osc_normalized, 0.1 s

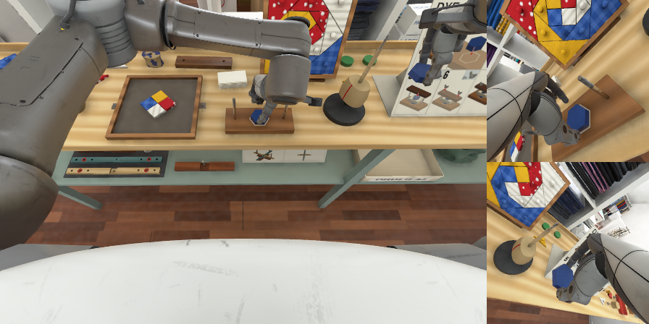R 507 -392 1082, -7 -24 -97, 96 -26 0, 28, tips 13 19 134, 16 78 136, 7 48 68, -11 47 60. L 550 -53 905, 1 22 -98, -100 -4 -2, 39, tips 12 -13 134, 16 -89 136, 7 -47 80, -11 -43 71. Base. Head 0 62. Camera 120 -3 1390, 47 0 -88, 0 -100 0

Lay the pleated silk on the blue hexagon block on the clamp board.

[0.000, 0.000, 0.000, 0.000, 0.000, 0.000, 0.76, 0.000, 0.000, 0.000, 0.000, 0.000, 0.000, 0.000, 0.000, 0.000, 0.000, 0.000, 0.000, 0.084, 0.030, 0.070, -0.096, -0.014, 0.034, 0.19, 0.000, 0.000, 0.000, 0.000, 0.000, 0.000, 0.000, 0.000, 0.000, 0.000, 0.000, 0.000, 0.000, 0.000, 0.000, 0.000, 0.000]
